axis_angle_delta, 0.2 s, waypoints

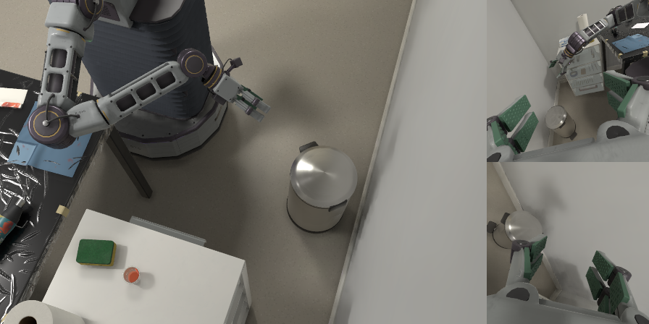R 574 -319 853, 81 -3 -58, 46 -59 66, 78. L 407 75 1048, 17 -90 -41, -99 -15 -8, 112. Camera 810 -1000 2119, -16 37 -92, 95 32 -4

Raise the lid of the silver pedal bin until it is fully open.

right position: 0.2 0.3 -0.4; rotation: 0.03 0.06 -1.00 1.0
left position: 0.0 0.0 0.0; rotation: -0.71 -0.70 -0.12 0.1
